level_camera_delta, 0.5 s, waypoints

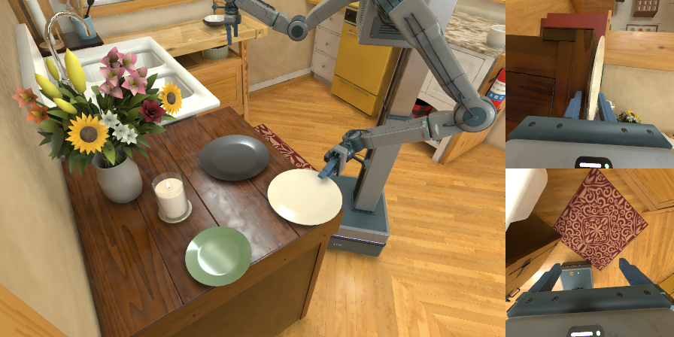R -107 562 1590, 0 100 0, 22 0 98, 110. L 233 723 717, -66 21 -72, -14 -98 -15, 30. Camera 1646, 0 68 73, 100 1 0

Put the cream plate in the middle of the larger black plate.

R500500500500500500500 L500498500499500500470
